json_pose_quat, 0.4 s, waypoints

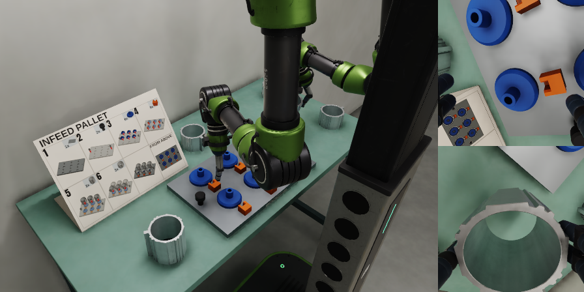R 327 -298 160, 26 -2 -97, 75 63 19, 88, tips 0 -52 145, 12 53 147, -12 53 147. L 344 108 116, 32 -15 -94, -80 48 -35, 113, tips 0 66 145, 12 -65 146, -12 -64 147. Base. Camera -265 731 864, 53 -57 -62, -73 -68 0
{"right": {"position": [0.327, -0.298, 0.160], "rotation": [0.123, 0.428, 0.894, 0.046], "gripper": 0.088, "thumb": [0.000, -0.052, 0.145], "index": [0.012, 0.053, 0.147], "middle": [-0.012, 0.053, 0.147]}, "left": {"position": [0.344, 0.108, 0.116], "rotation": [0.102, -0.488, 0.854, -0.149], "gripper": 0.113, "thumb": [0.000, 0.066, 0.145], "index": [0.012, -0.065, 0.146], "middle": [-0.012, -0.064, 0.147]}, "base": [0.000, 0.000, 0.000]}

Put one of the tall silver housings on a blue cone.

{"right": {"position": [0.338, -0.244, 0.172], "rotation": [0.174, 0.772, 0.586, 0.175], "gripper": 0.073, "thumb": [0.000, -0.026, 0.144], "index": [0.012, 0.031, 0.146], "middle": [-0.012, 0.031, 0.146]}, "left": {"position": [0.343, 0.202, 0.125], "rotation": [0.100, -0.818, 0.551, -0.133], "gripper": 0.114, "index": [0.012, -0.064, 0.146], "middle": [-0.012, -0.065, 0.147]}}
